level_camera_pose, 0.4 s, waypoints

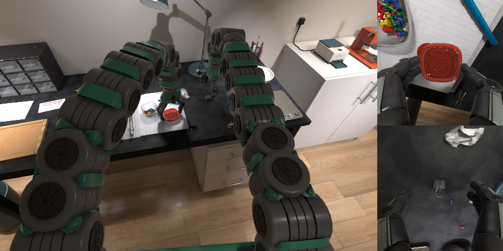R 103 670 852, -12 99 8, -29 -11 95, 112, tips 0 -64 145, 12 66 147, -12 63 147. L -86 707 703, -3 100 -1, 88 3 47, 76, tips 0 48 145, 12 -45 146, -12 -45 147. Camera 739, 0 75 66, 100 0 0
R526668463488599508471489595112t500500500i500500500m500500500 L479677426497600499588503547076t500500500i500500500m500500500

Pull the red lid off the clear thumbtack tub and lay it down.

R527669464489599508468489594111t500500499i500497500 L479678426498600499588503547061t500488499i500509499m500512499
